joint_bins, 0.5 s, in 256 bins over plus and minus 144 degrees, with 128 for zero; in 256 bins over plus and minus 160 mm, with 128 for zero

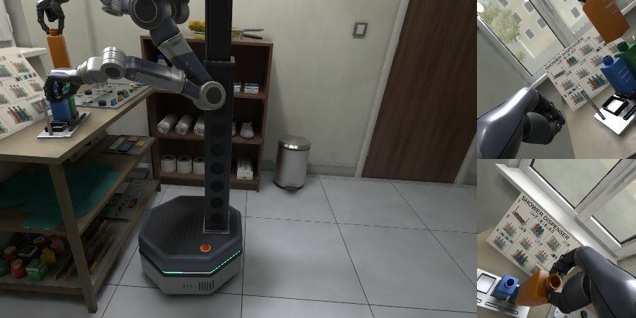R joints 16 95 -68 97 60 -102 71, 490 -12 1109, 0 0 -100, 100 2 0, 20, tips 15 28 124, 24 64 126, 6 62 125, -10 43 56, -22 42 51. L joints -2 -31 34 135 56 -51 -40, 371 259 932, 49 -8 -87, -85 14 -50, 0, tips 14 -47 122, 22 -51 125, 3 -49 124, -12 -51 122, -28 -53 110. Torso joints 575. Base. Camera -144 1173 1199, -5 -89 -45, -100 3 5

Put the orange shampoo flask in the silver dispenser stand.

110 125 120 115 121 129 138 14 128 128 128 128 128 128 128 128 128 128 128 128 128 128 128 128 128 128 128 128 128 128 0 128 128 128 128 128 128 128 128 128 128 128 128 128 128 128 128 128 128 128
